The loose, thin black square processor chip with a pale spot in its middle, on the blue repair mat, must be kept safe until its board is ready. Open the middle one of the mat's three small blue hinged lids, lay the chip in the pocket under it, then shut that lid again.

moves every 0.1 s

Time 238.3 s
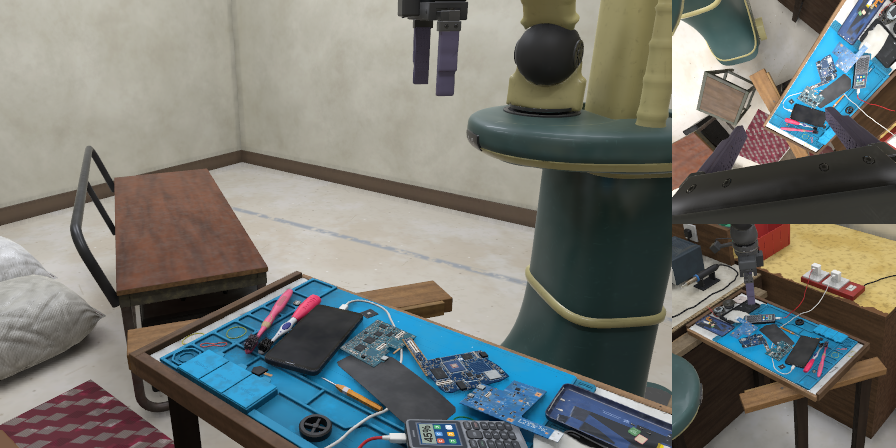C521 R531523436499600500510501400110e576427490

R500500500500500500460
R496504497499502500460
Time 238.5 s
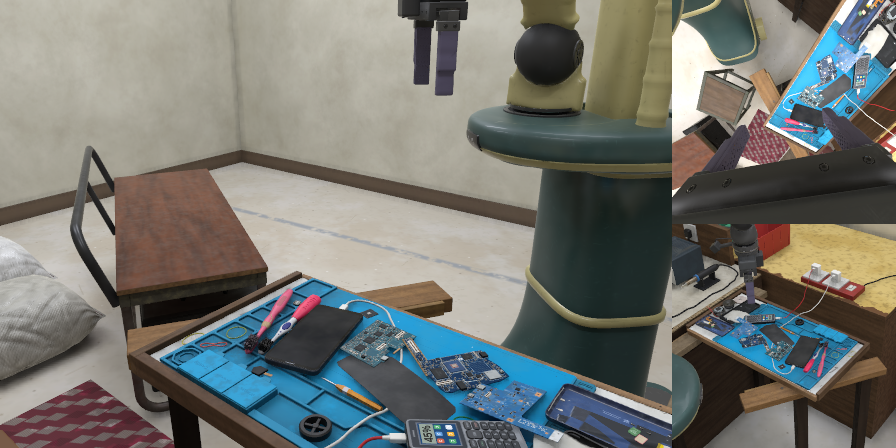C521 R531523436499600500509500400091e575427490

R490510493498504500460
R483518487497507501460
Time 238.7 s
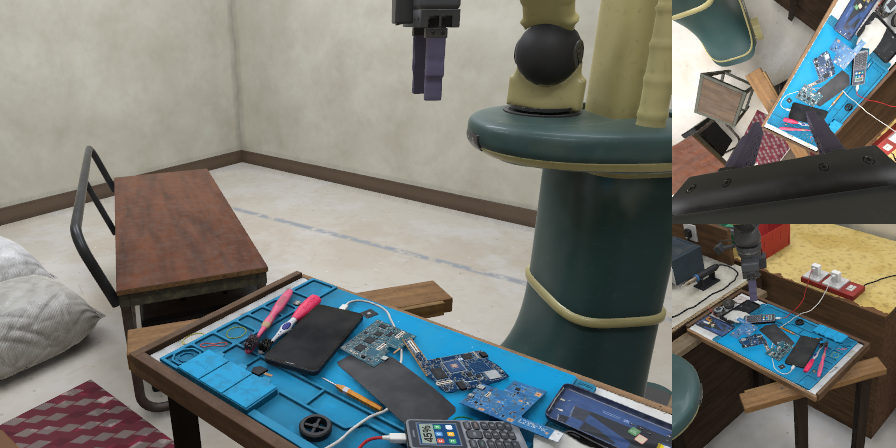C521 R529525435499600499507499400062e574428489

R476525482496510501463
R471532478495513501500
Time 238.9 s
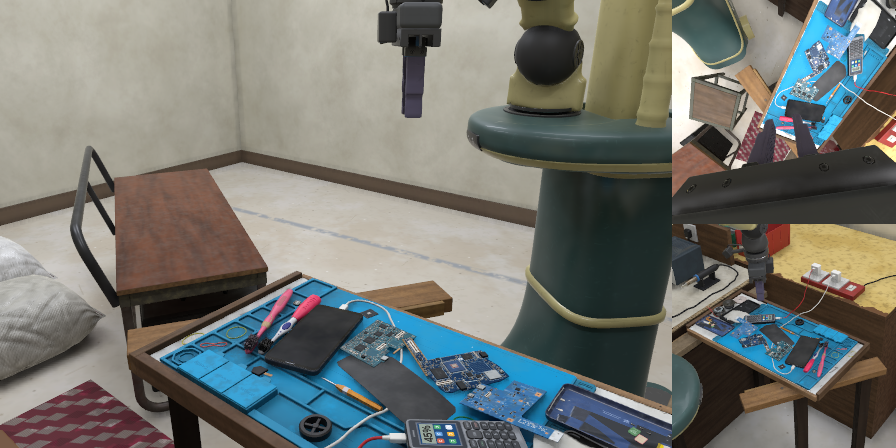C521 R524531431498600496499496400025e569431484

R466536475494514502500
R465537474494515502500
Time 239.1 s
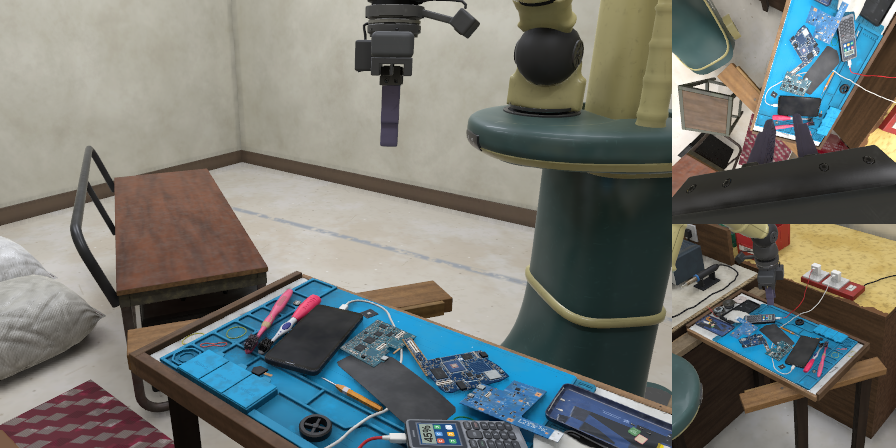C521 R515541424496600492486491401025e563436478

R464537474494515502500
R464538473493515502500
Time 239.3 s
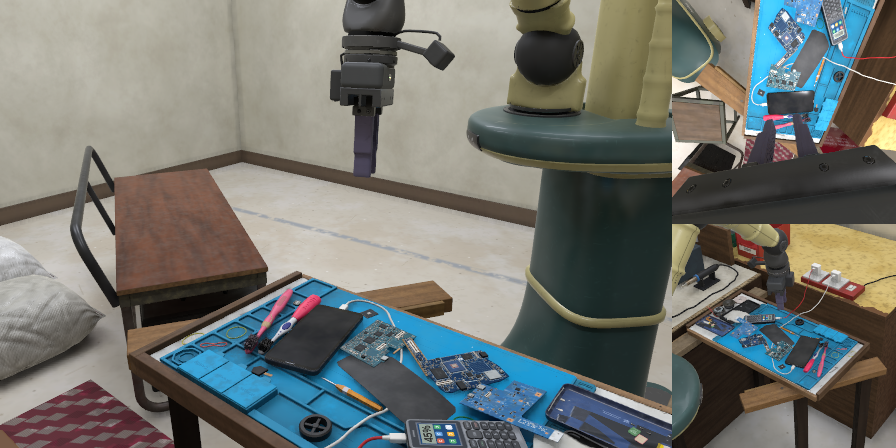C521 R507549418494599488475487404025e557443472

R464538473493515502500
R463538474493515502500
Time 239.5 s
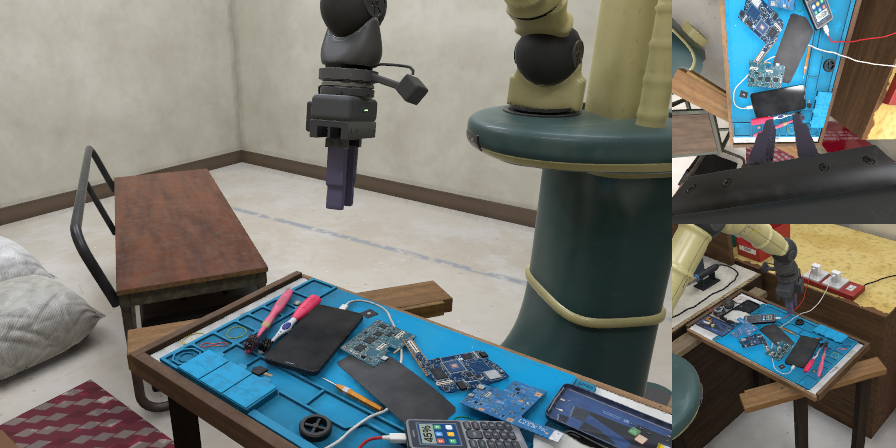C521 R501556414492599485467483407025e551450467

R463537474493516503500
R465536475494515503500
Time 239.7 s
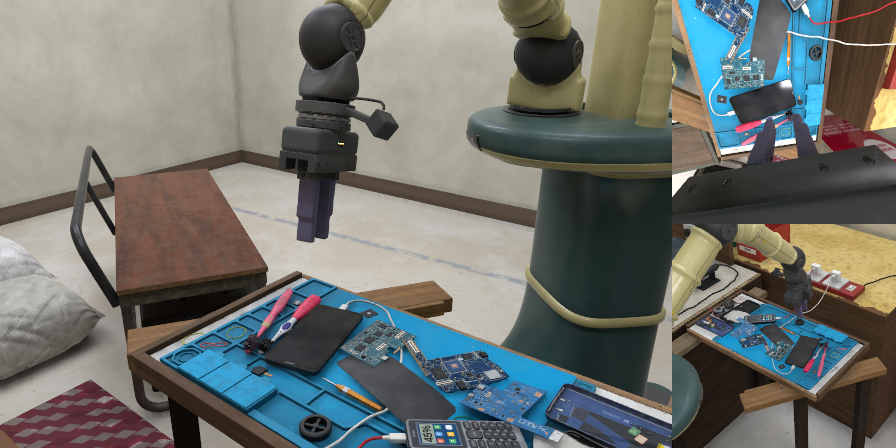C521 R491566407487597481454477414025e546459462

R467534476494514502500
R471529480494513502500
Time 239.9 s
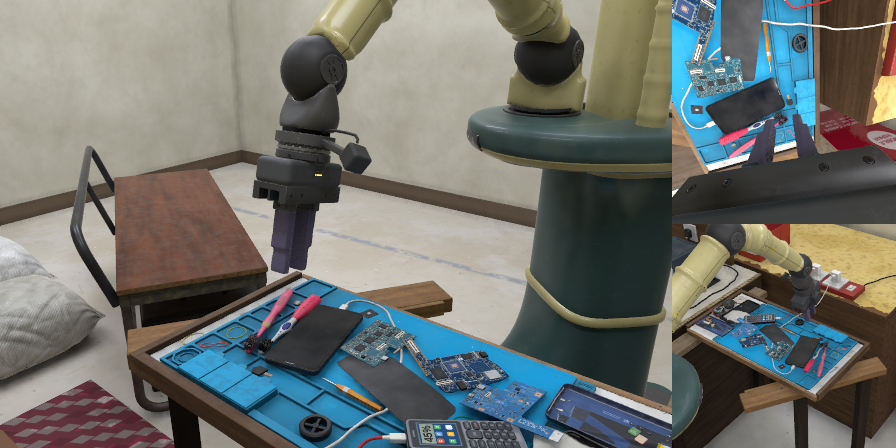C521 R484574402484596479446473420025e542468458

R477524484495511502500
R481523486496507501500
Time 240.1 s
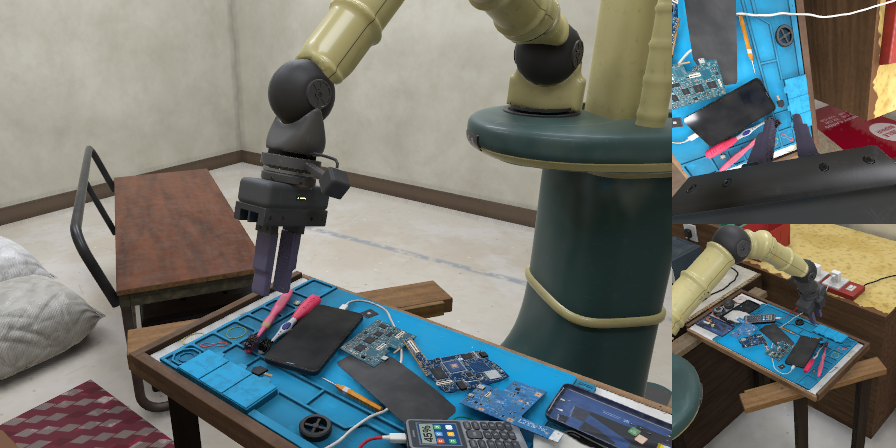C521 R480579399481595477441470425025e540475455

R481526486
R484525489
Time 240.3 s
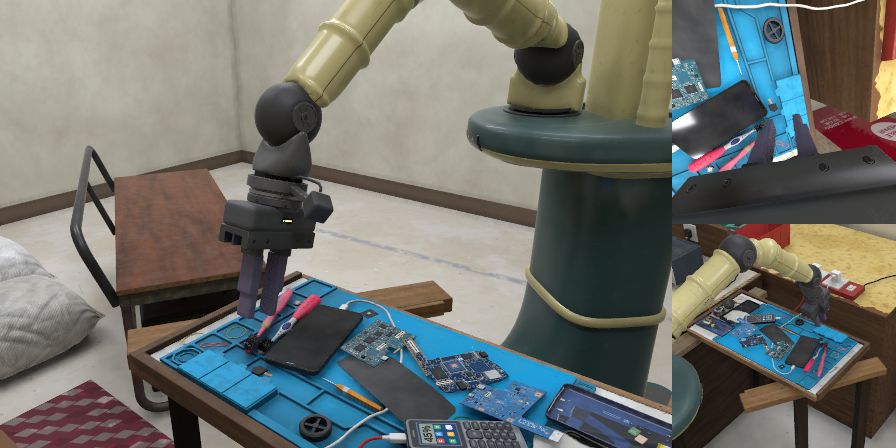C521 R477583397481595476440470426025e537482453

R489519493
R495511496
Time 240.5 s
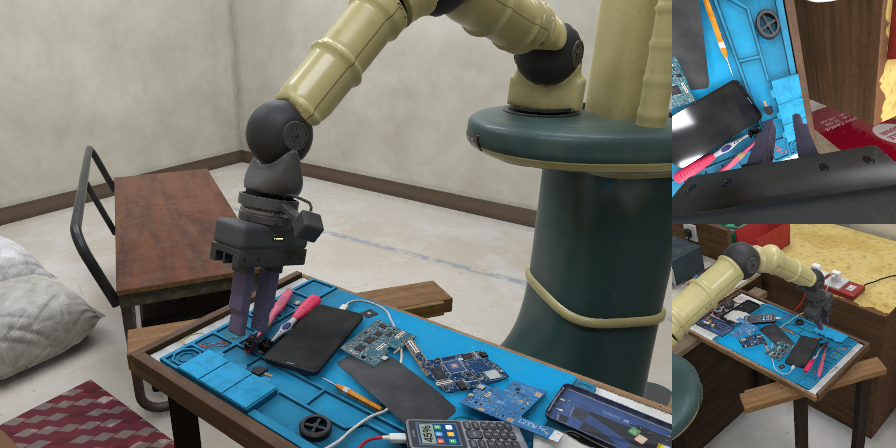C521 R474589395481595476440469426025e535488452

R498506499
R500503499
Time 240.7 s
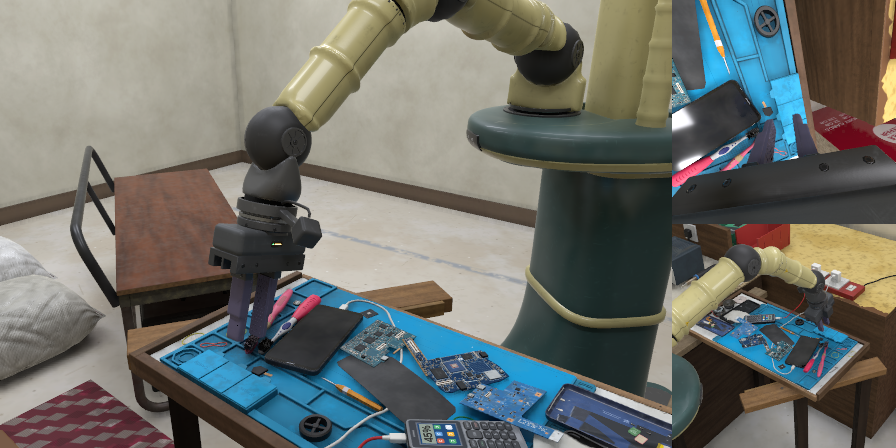C521 R473590395481595476440469426025e535490452

hold
R500499500
hold
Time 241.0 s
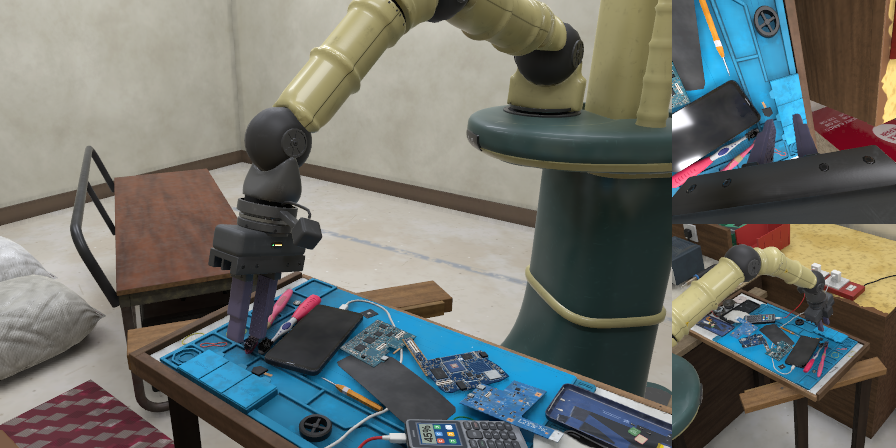C521 R474590394481595476440469426025e535490452

hold
R500502500
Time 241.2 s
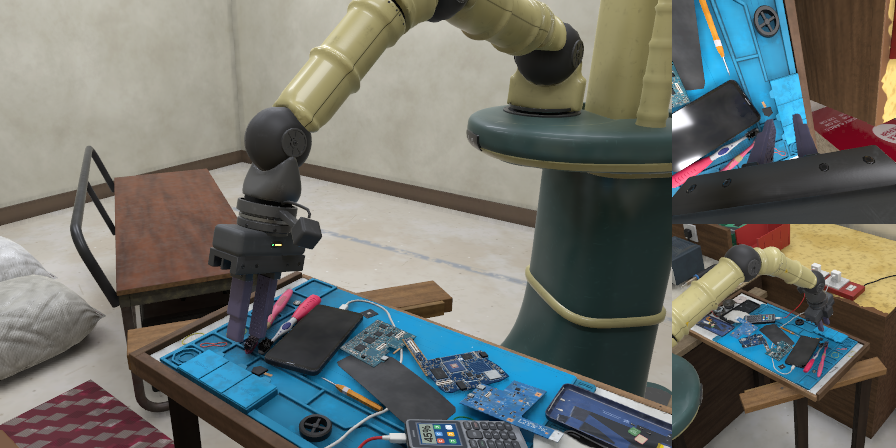C521 R473590395481595476440469426025e534490452

R497511501
R495520501
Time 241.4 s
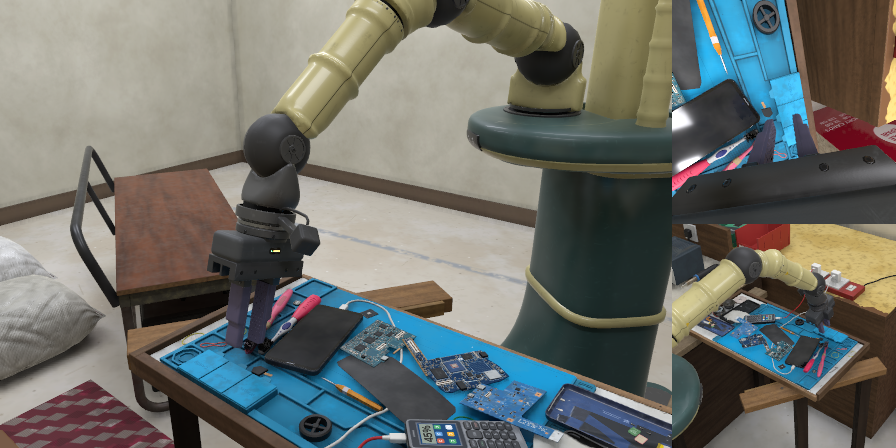C521 R473593395481595476440469426025e534492452

R496521500
R497516498
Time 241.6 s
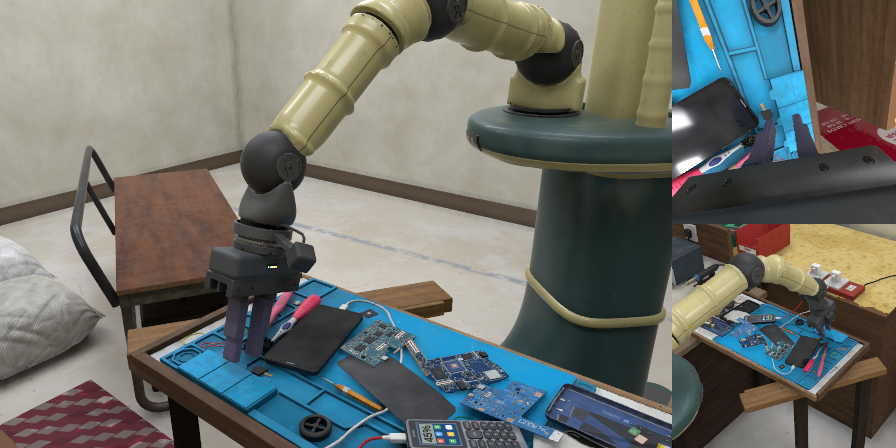C521 R472598394481595476440469426025e533496451

R498510499
R498506499
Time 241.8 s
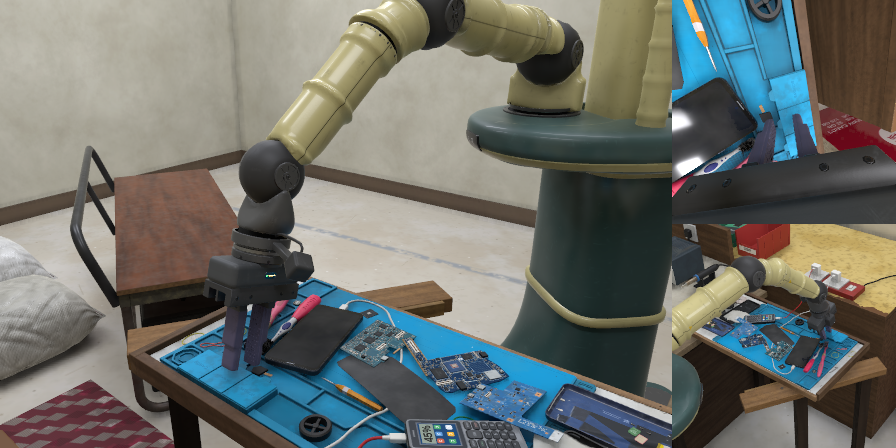C521 R471600394481595476440469426025e532499451

R498503498
R498500497
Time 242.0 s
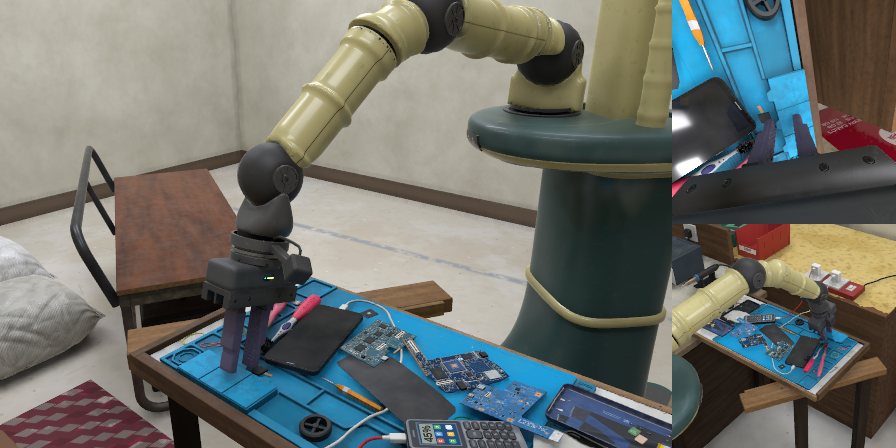C521 R471600394481595476440469426025e532500451

R498498498
R499495498
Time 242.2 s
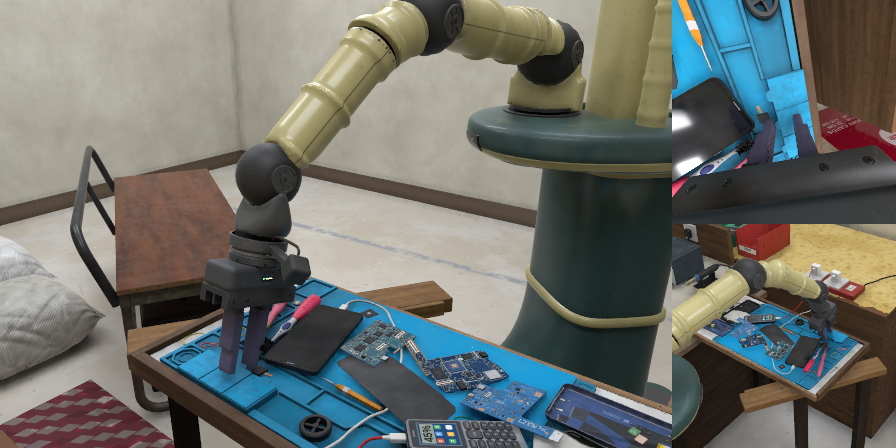C521 R471600394481595476440470426025e532501451

R499491498500500501500
R499489497
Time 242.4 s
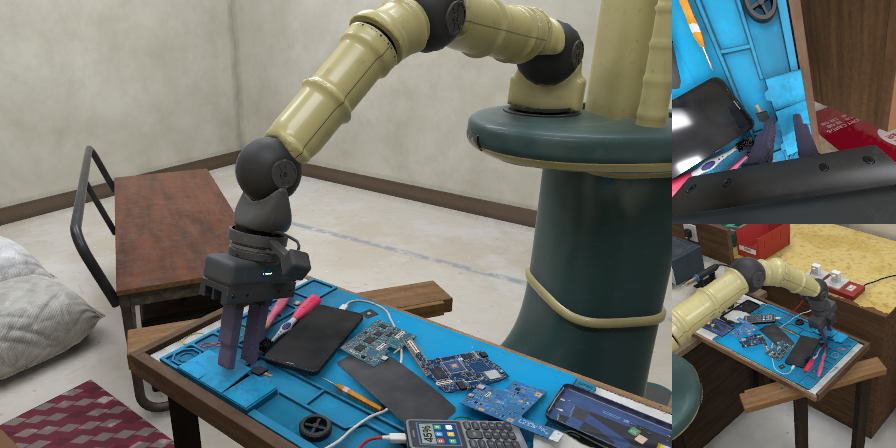C521 R470598393481595477440470426026e532500451

R498488496
R497488495
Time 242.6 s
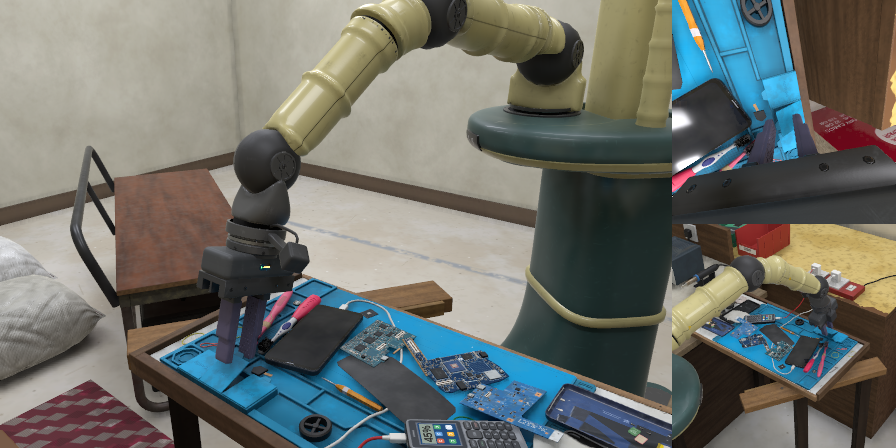C521 R470595393480595476440469426025e533499451

R496488494499500501500
R494489493498500501500
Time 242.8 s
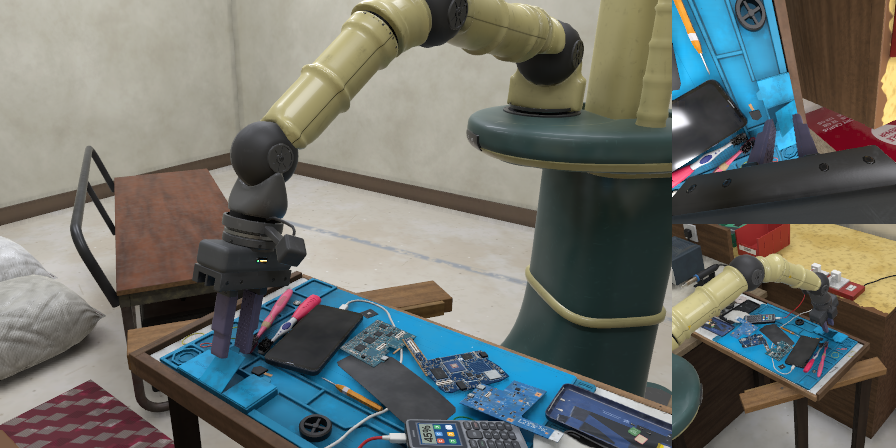C521 R469593391480595476441468426025e533498451

R492491491498500501500
R491493489498500501500
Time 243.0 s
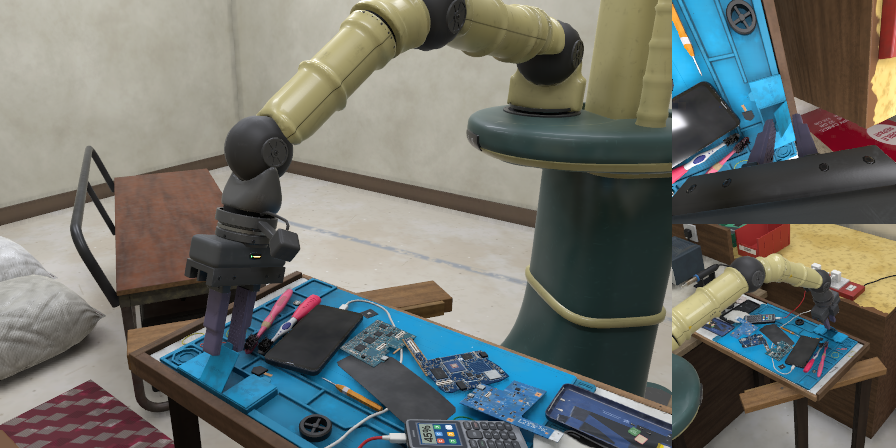C521 R467591389479594474441467427025e532499451

R490494487498500502500
R489495487498500502500
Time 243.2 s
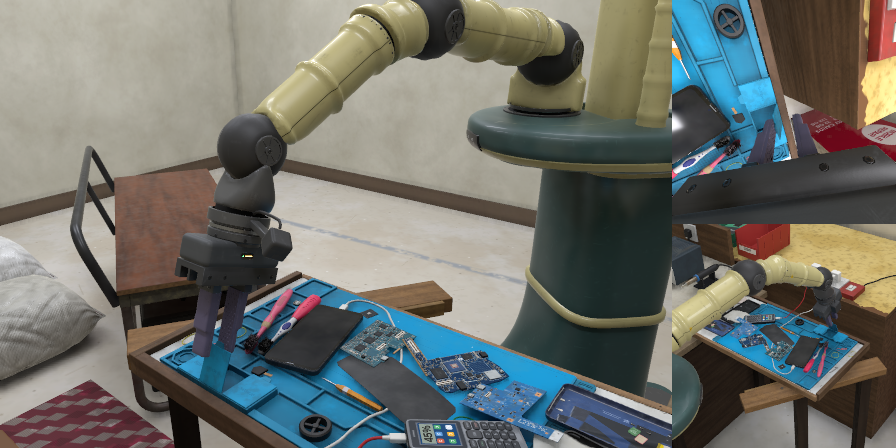C521 R465590386478594473441465427025e532502450

R489498488498500501500
R490500489498500501500
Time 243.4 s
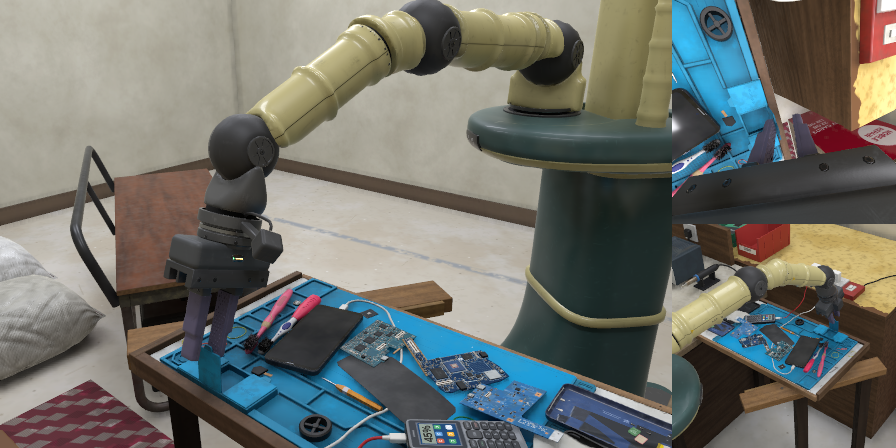C521 R463589383477593472442464427025e531507450

R494500493
R498499498
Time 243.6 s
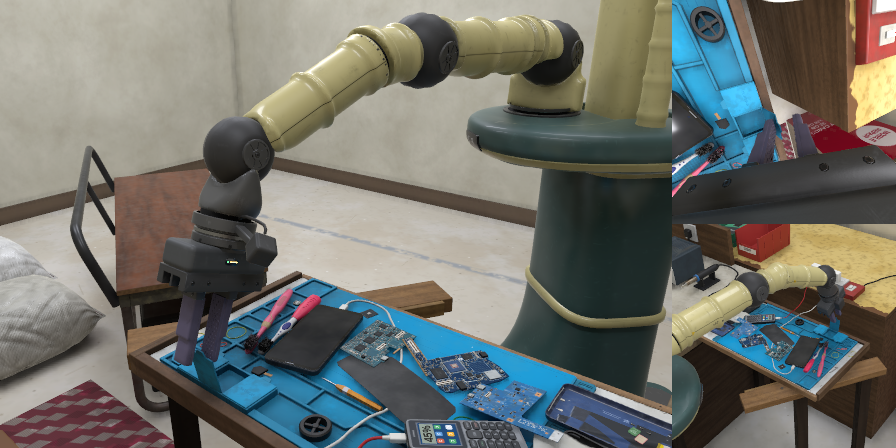C521 R462589382477593471442463428025e531512450

hold
hold
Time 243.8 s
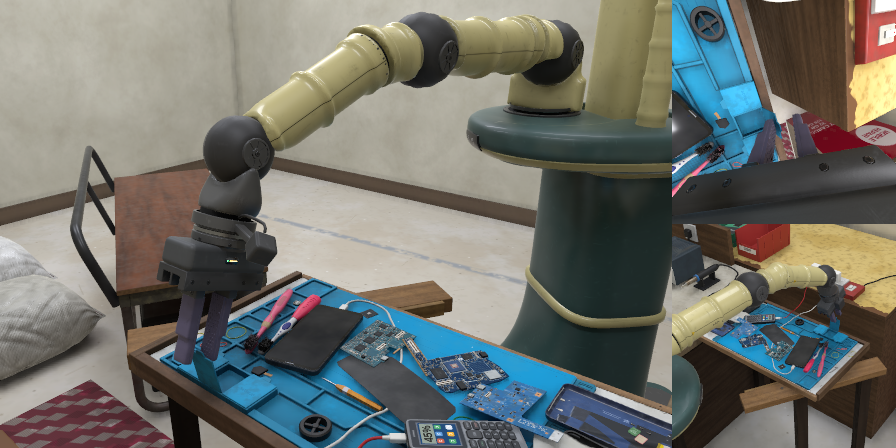C521 R462589382477593471442463428025e531511450

R503489504
R508479508
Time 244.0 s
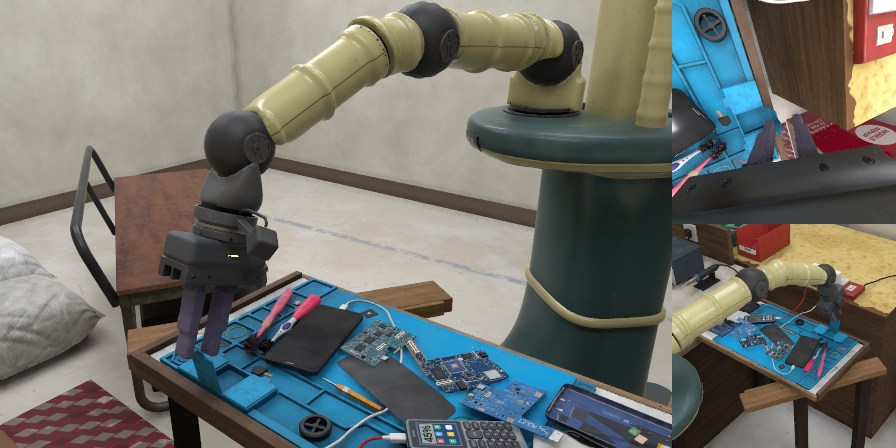C521 R462586383477593471442463428025e531508450

R513478512
R516485515501498500500
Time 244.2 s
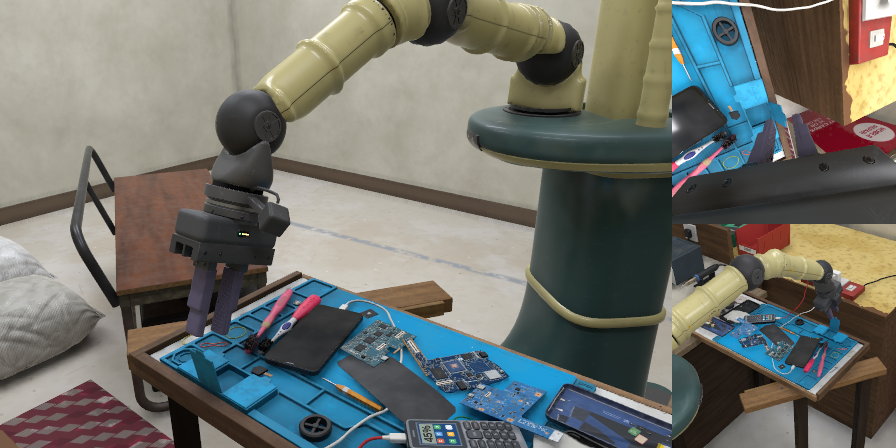C521 R465582386477593471442463428025e533498451

R516493515503491500500
R516498515506483500500
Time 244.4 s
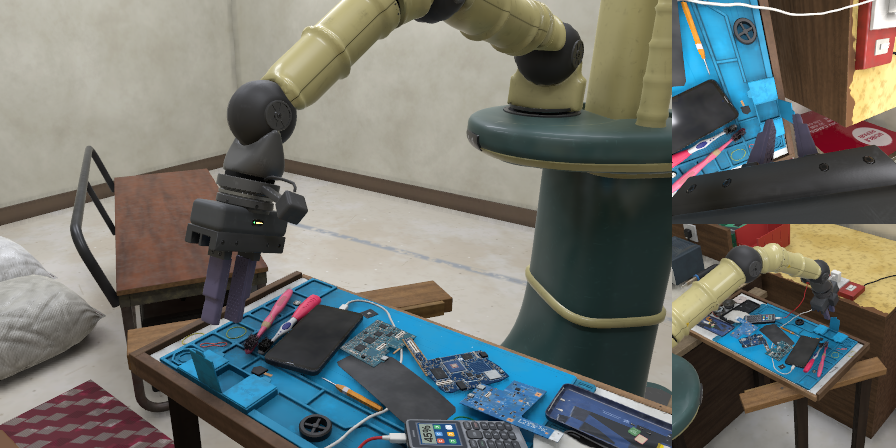C521 R469581390479594471449465422025e534490452

R520502519507479500500
R527504524507477500500
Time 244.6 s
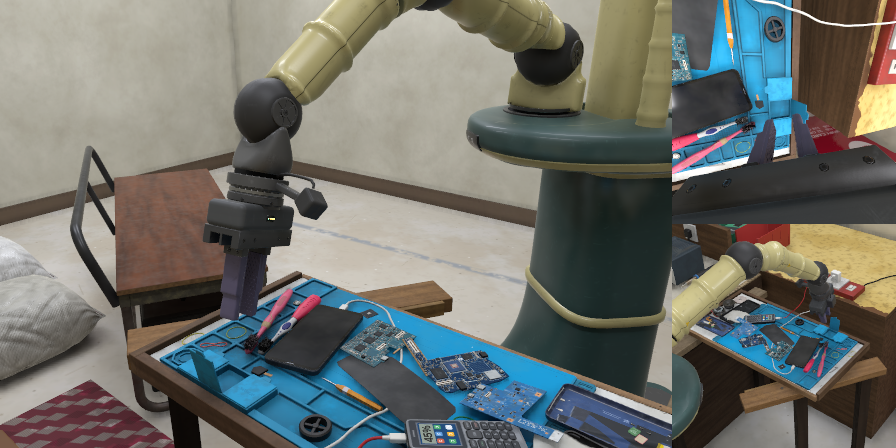C521 R472582393482595473459468414025e533486455

R532504529508474500500
R533504531509472500500
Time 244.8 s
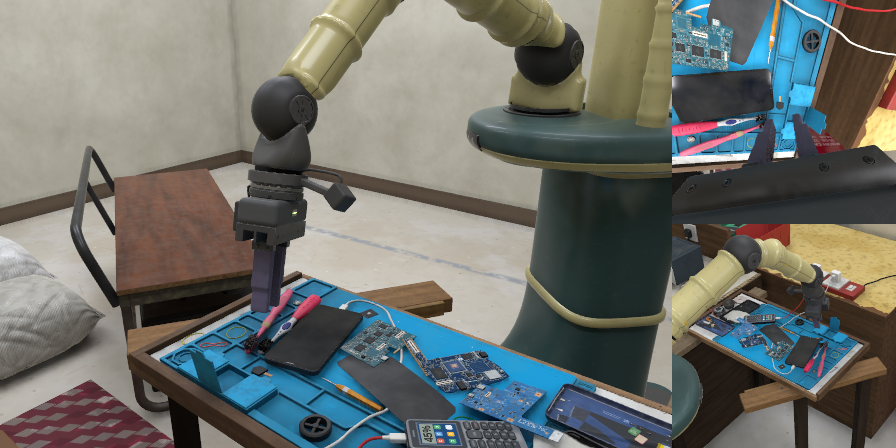C521 R481583401489597477482475405025e533480458

R534505532510472499500
R534505533510472499500
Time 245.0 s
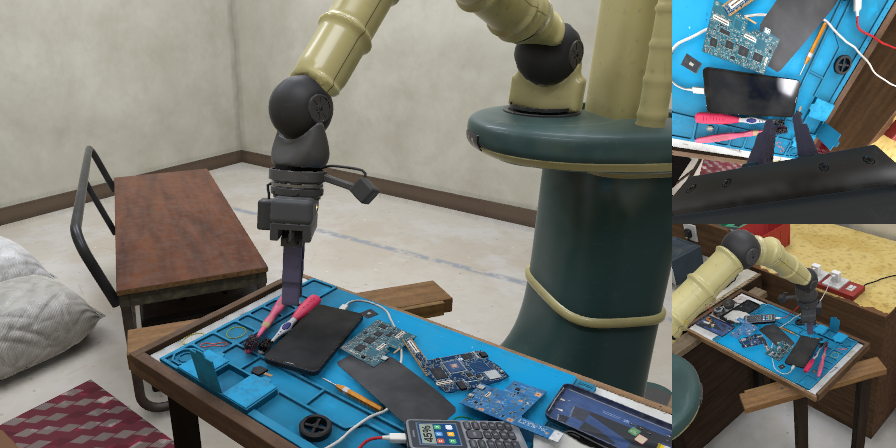C521 R488584408494598482502482402025e534475461

R534505533510471500500
R533505533509472500500
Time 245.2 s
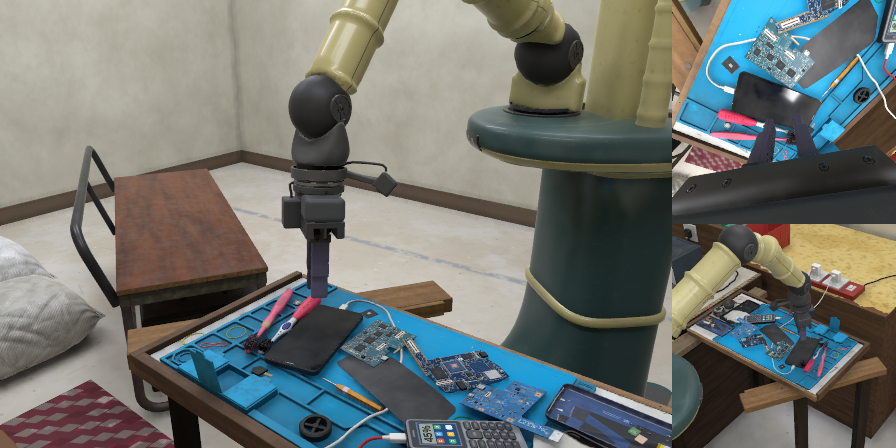C521 R496585415497599488524489404025e535471463

R529505530509476499500
R524504525508479499500
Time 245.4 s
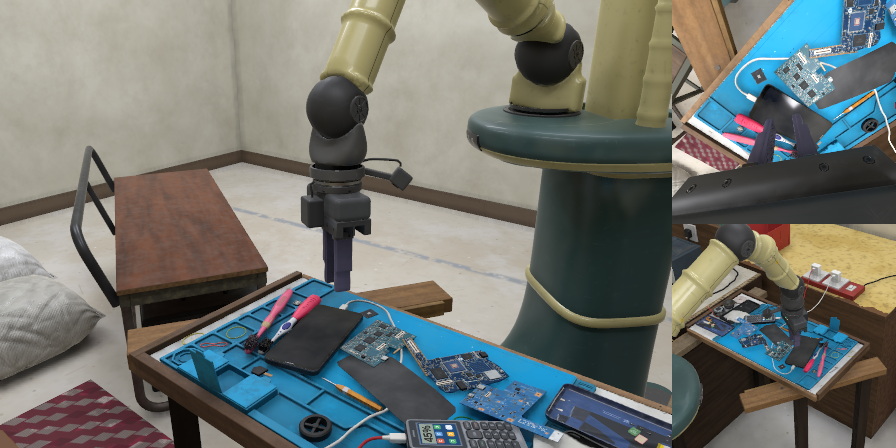C521 R500586420498600493537494407025e536468464

R519504518506482500500
R514504515505485500500
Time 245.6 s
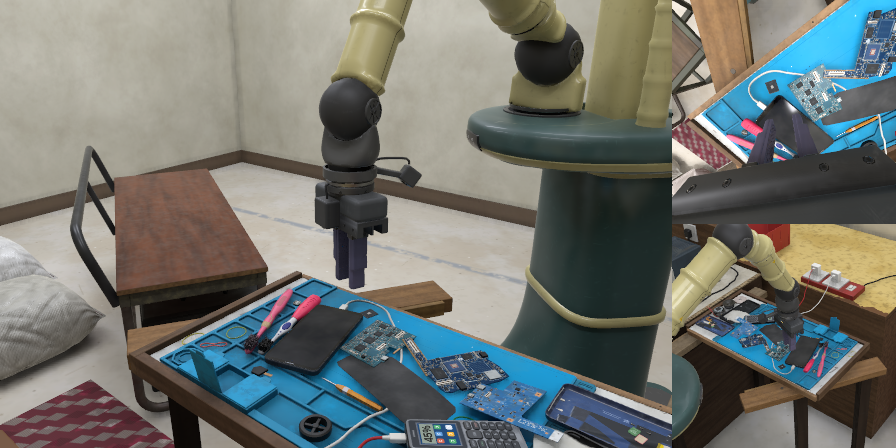C521 R506587425499600498552499415025e537466464

R514511515503491499500
R515517515
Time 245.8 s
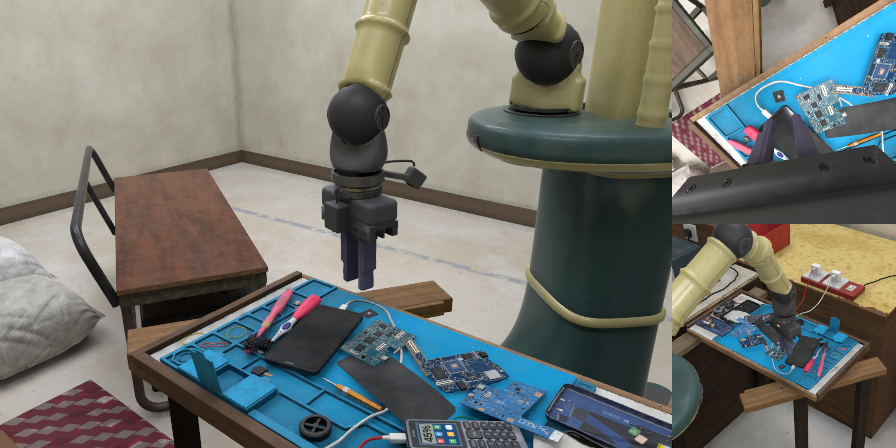C521 R509590428500600499557500418025e537466464

R512518512501500500500
R508514508
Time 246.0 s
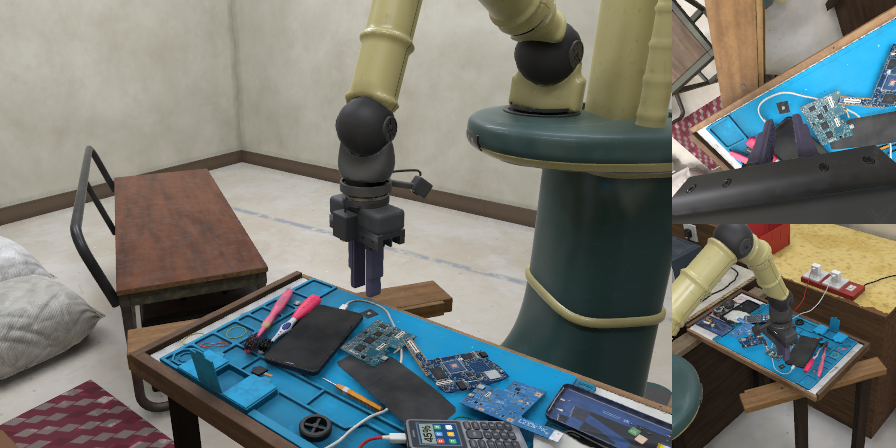C521 R511593430500600500557500418025e537467463

R504509503
R501504501
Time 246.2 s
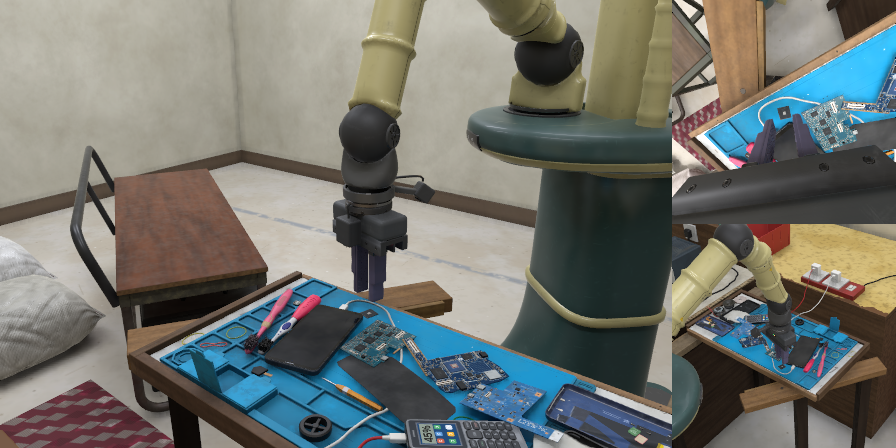C521 R512595431500600500557500418025e537468463

R500502500
hold
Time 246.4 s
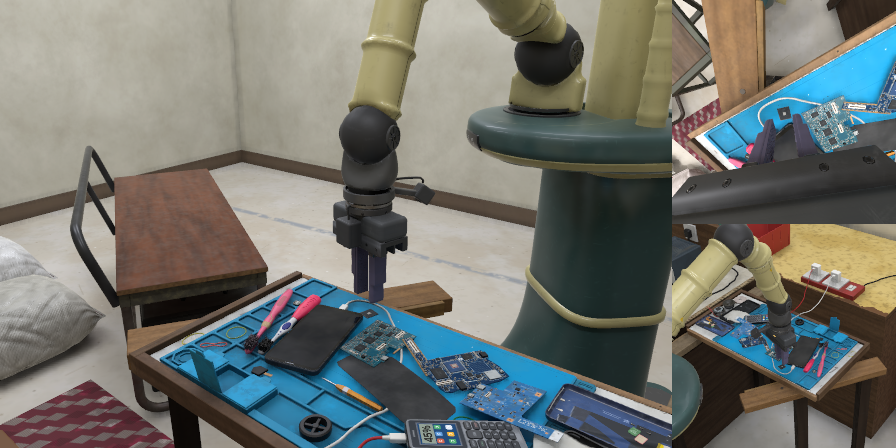C521 R512596431500600500557500418025e537469462

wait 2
R500501500
R501503501
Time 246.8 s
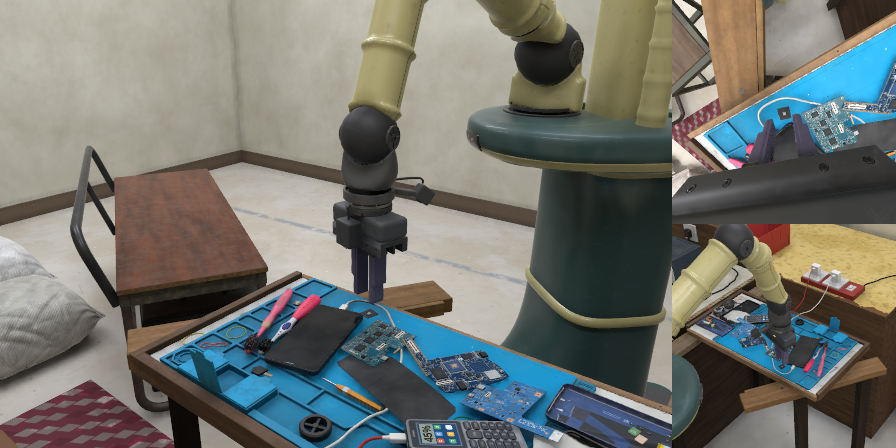C521 R512596431500600500557500418025e537469462

R501505501
R501505501
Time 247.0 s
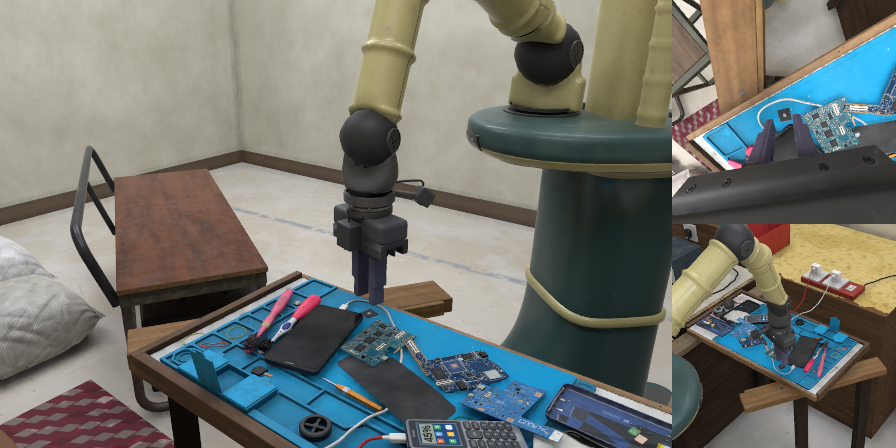C521 R512597431500600500557500418025e536470462

R501505501
R501505501
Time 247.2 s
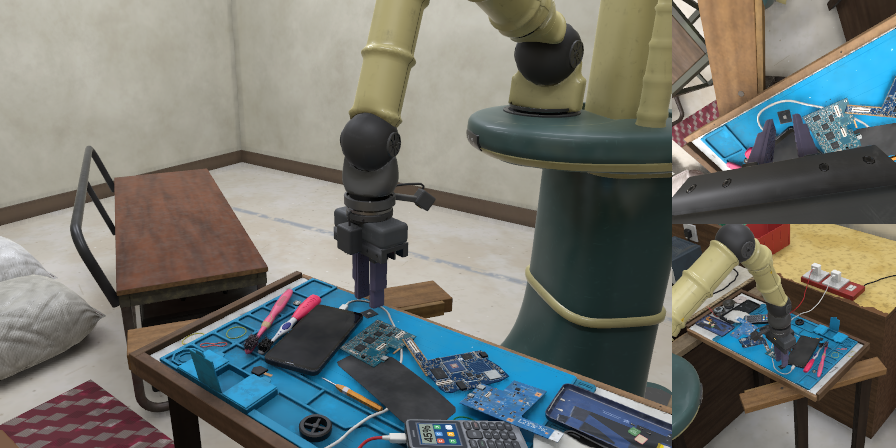C521 R512598432500600500557500418025e536470462

R500505500
R499505500
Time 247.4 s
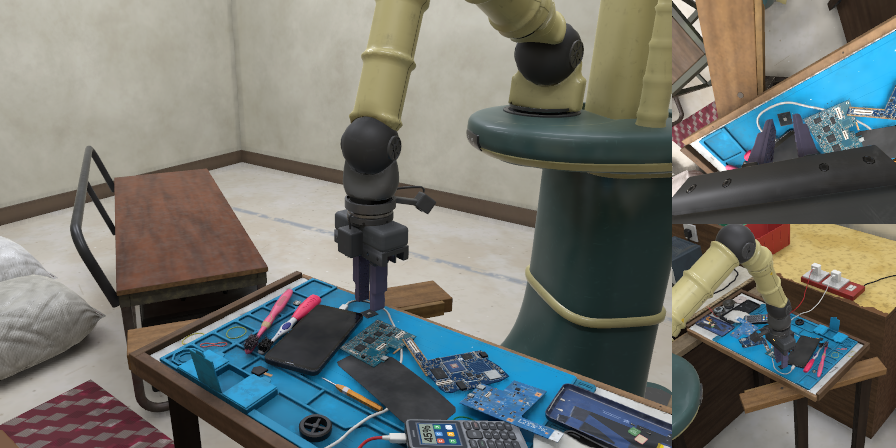C521 R512600432500600500557500418025e536471461

R500505500
R500505500
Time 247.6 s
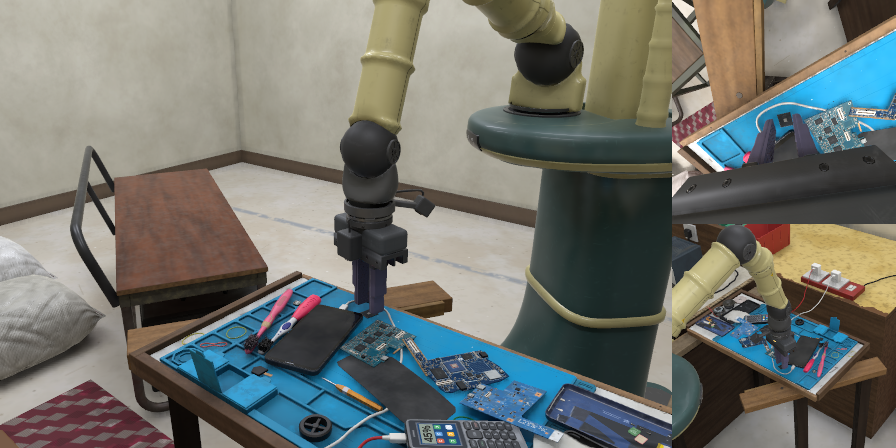C521 R512600432500600500557500418025e535472461

R500504500
R500503500
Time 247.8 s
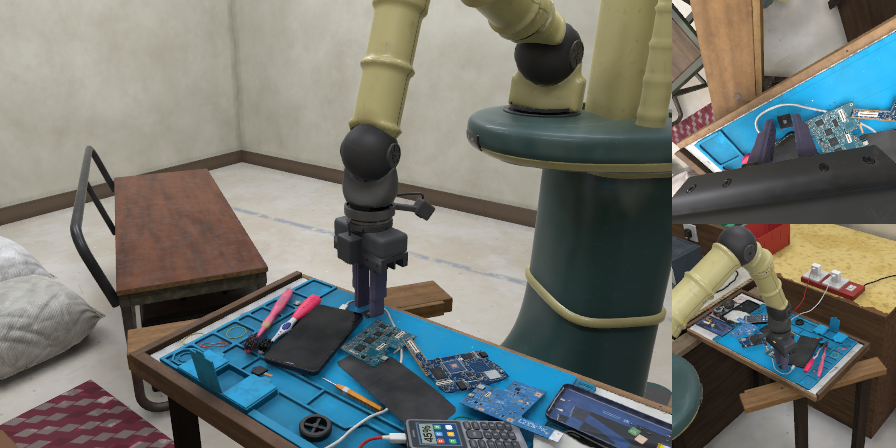C521 R512602432500600500557500418025e535473460

R500503500
R500503500
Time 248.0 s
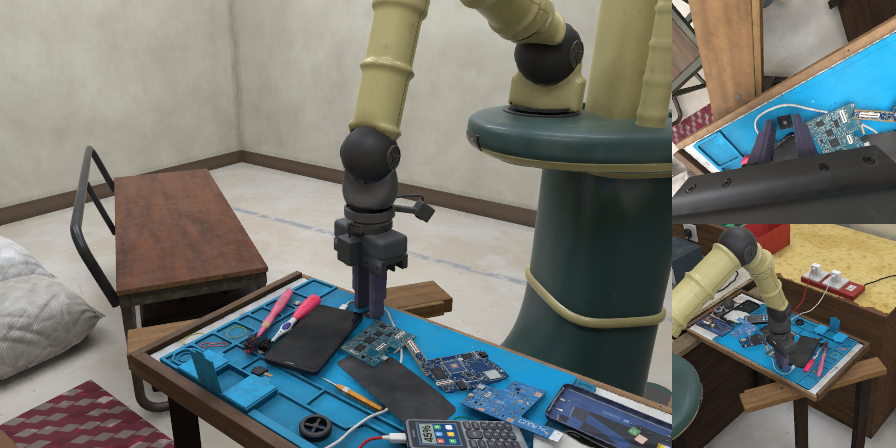C521 R512603431500600500557500418025e535474460

R500502500
R501502500
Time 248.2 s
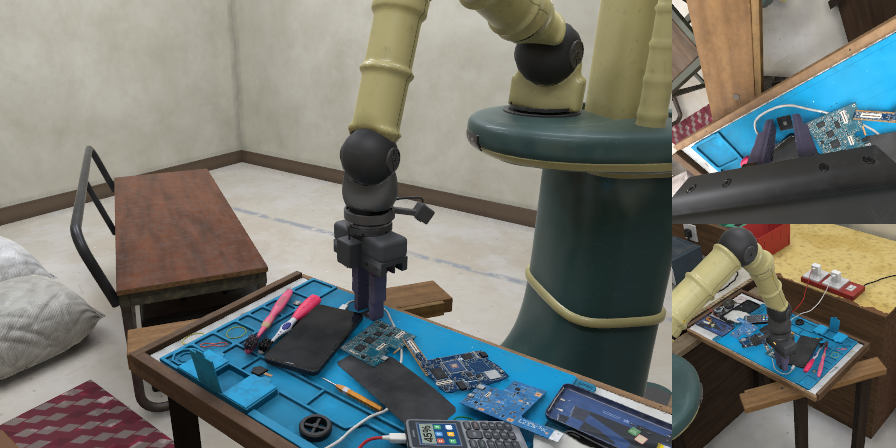C521 R512603431500600500557500418025e535474460

R501503500
R500500500
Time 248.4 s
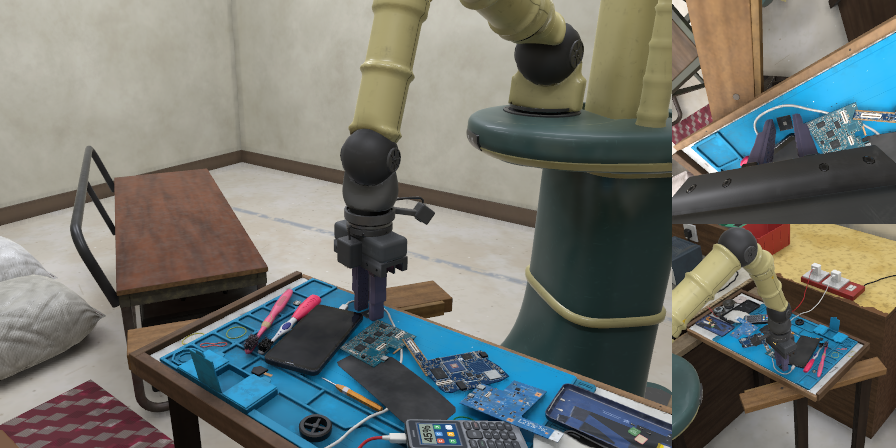C521 R512603431499600500557501418025e535474460

hold
hold
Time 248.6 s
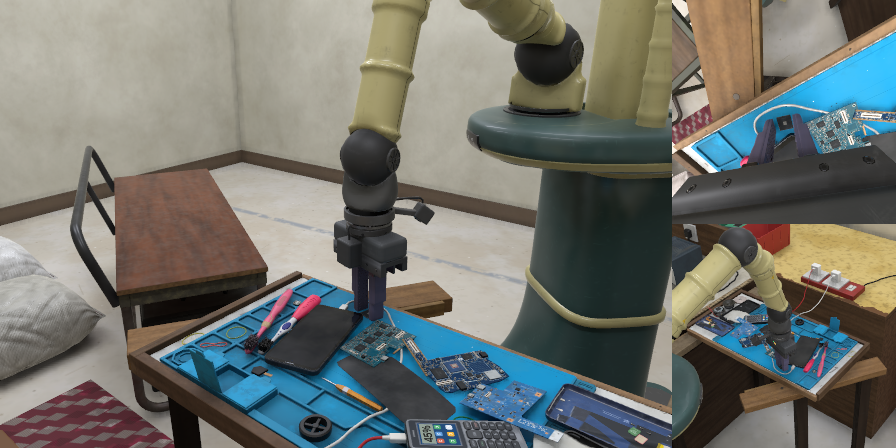C521 R512603431500600500557501418025e535474460

hold
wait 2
R501500501500500500495
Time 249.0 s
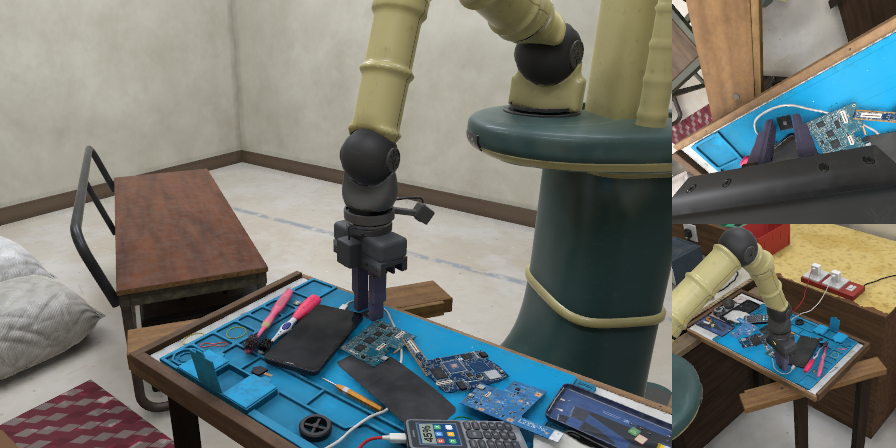C521 R512603431500600500557500418025e535474460

hold
hold
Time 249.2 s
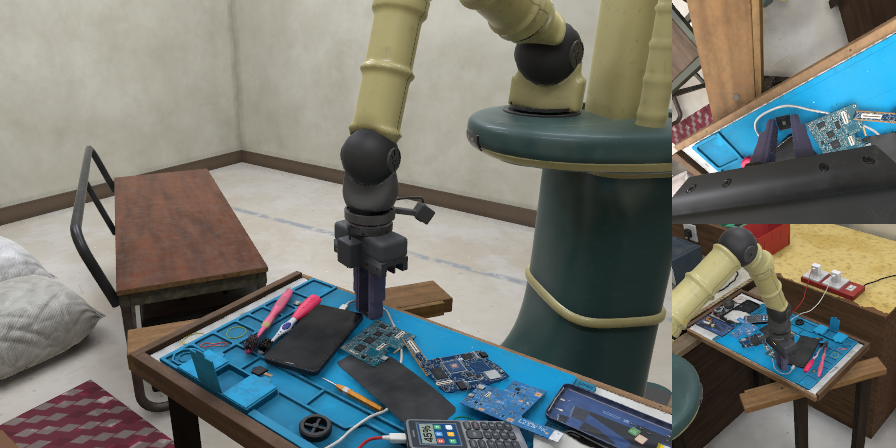C521 R512603432500600500557500418020e535474460

hold
R500500500500500500494
